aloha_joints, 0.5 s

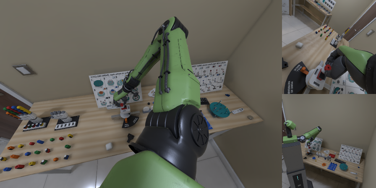R joints -50 117 115 2 81, 408 -311 193, -2 -2 -100, 72 70 -2, 17, tips 14 30 124, 24 62 125, 6 62 125, -10 40 60. Torso joints 806. Base. Head -58 50. Camera 90 -66 757, 34 -54 -77, -85 -53 0
[-0.872, 2.034, 2.003, 0.039, 1.411, 0.17, 0.014, 0.030, 0.124, 0.024, 0.062, 0.125, 0.006, 0.062, 0.125, -0.010, 0.040, 0.060, 0.806, 0.000, 0.000, 0.000, -1.011, 0.873]

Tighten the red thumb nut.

[-0.847, 1.935, 2.020, -0.028, 1.590, 0.03, 0.015, 0.033, 0.123, 0.024, 0.060, 0.124, 0.006, 0.060, 0.124, -0.010, 0.040, 0.058, 0.806, 0.000, 0.000, 0.000, -1.011, 0.873]
